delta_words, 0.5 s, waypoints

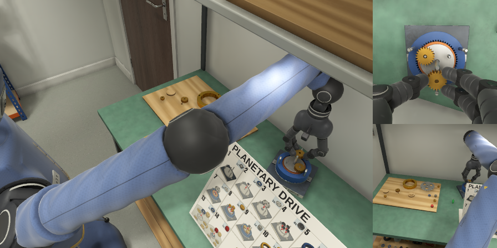R 373 739 596, 0 100 0, -76 0 65, 19, tips 0 -21 176, 15 20 178, -15 21 178. Base. Camera 844, -1 71 71, 100 2 0

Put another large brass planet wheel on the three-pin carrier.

R down 10 tipaway 0 close 14t500513495i500490496m500490497 B500500500
